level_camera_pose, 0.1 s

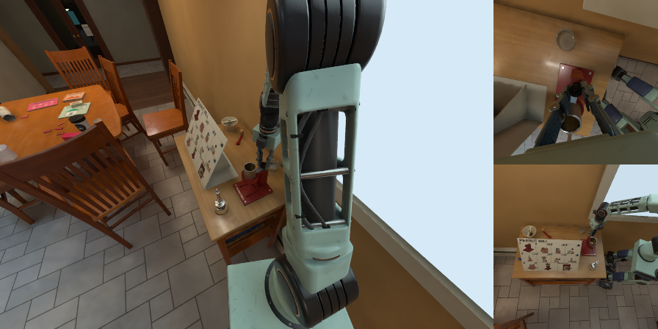R 75 534 490, 0 100 0, 82 0 -57, 26. Base. Head -8 48. Camera 699, 0 74 67, 100 0 0
R519633372500600500582500443026 B500500500 E500500

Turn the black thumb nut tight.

R519633372500600500562500421000
